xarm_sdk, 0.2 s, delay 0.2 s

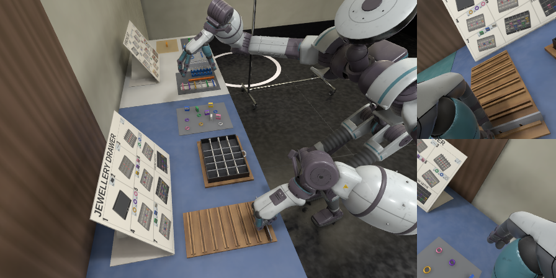R 746 -274 234, 0 0 -100, 100 0 0, 119, tips 21 -14 152, 30 130 154, 6 130 155. L 722 395 29, 0 0 -100, -100 -8 0, 0, tips 21 -48 152, 25 -66 154, 9 -54 89. Base. Camera 966 719 742, -17 -71 -68, -96 28 -5
right.set_servo_cartesian([746.2, -274.1, 234.0, 180.0, 0.0, 90.0])
right.set_gripper_position(850)
right.move_thumb(21.3, -13.5, 151.9)
right.move_index(30.0, 129.6, 153.6)
right.move_middle(5.7, 130.2, 154.5)
left.set_servo_cartesian([721.7, 394.8, 28.7, 180.0, -0.1, -85.6])
left.set_gripper_position(0)
left.move_thumb(21.4, -48.1, 152.3)
left.move_index(24.9, -66.3, 154.2)
left.move_middle(8.8, -53.7, 89.4)
base.move(0.0, 0.0, 0.0)

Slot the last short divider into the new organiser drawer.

right.set_servo_cartesian([746.2, -274.2, 234.0, 180.0, 0.0, 90.0])
right.move_thumb(21.3, -13.4, 152.0)
right.move_index(30.0, 129.5, 153.6)
left.set_servo_cartesian([722.6, 380.8, 68.9, 180.0, -0.1, -89.1])
left.move_thumb(22.3, -57.9, 148.9)
left.move_index(26.7, -57.3, 151.0)
left.move_middle(8.8, -54.1, 83.1)
